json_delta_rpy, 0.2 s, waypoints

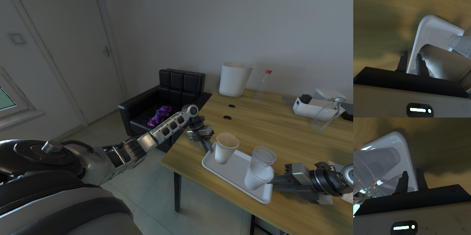R 496 -93 22, 0 56 -83, 0 -83 -56, 22. L 496 164 23, 0 -56 -83, 0 -83 56, 22. Base. Head 38 35. Camera 109 54 472, 65 50 -57, 62 -79 0

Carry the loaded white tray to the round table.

{"right": {"position": {"x": 0.2, "y": 1.5, "z": -0.9}, "rotation": {"roll": -0.8, "pitch": 0.0, "yaw": 0.0}}, "left": {"position": {"x": -0.2, "y": -1.6, "z": -0.9}, "rotation": {"roll": 1.0, "pitch": -0.2, "yaw": 0.0}}, "base": {"forward": 0.2, "left": 0.0, "turn_left": 0.0}}
